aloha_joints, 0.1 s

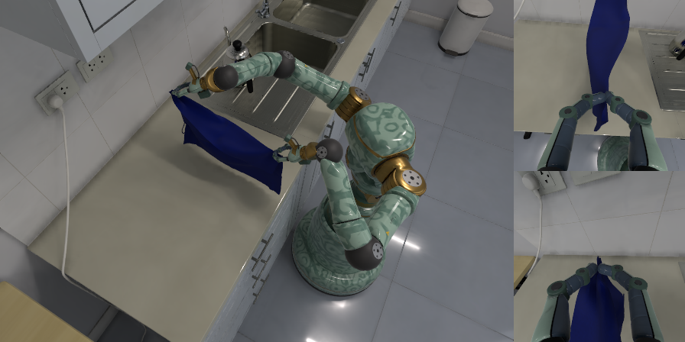R joints 127 35 -93 68 -129 75 -19, 617 -256 1140, 82 -39 -42, -50 -84 -20, 0, tips 0 -7 95, 0 3 94. L joints 111 40 -60 123 -99 75 -46, 393 3 1082, 58 -57 -58, -70 -71 0, 0, tips 0 9 97, 0 2 94. Torso joints 245. Camera 602 538 1869, -15 -53 -84, -96 28 0
[1.933, 0.702, -1.055, 2.151, -1.721, 1.305, -0.805, 0.00, 0.000, 0.009, 0.097, 0.000, 0.002, 0.094, 2.214, 0.618, -1.615, 1.194, -2.244, 1.302, -0.335, 0.00, 0.000, -0.007, 0.095, 0.000, 0.003, 0.094, 0.245]

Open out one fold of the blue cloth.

[1.934, 0.703, -1.055, 2.152, -1.721, 1.305, -0.805, 0.00, 0.000, -0.032, 0.057, 0.000, 0.035, 0.042, 2.214, 0.618, -1.616, 1.194, -2.244, 1.302, -0.335, 0.00, 0.000, 0.009, 0.086, 0.000, -0.016, 0.081, 0.245]
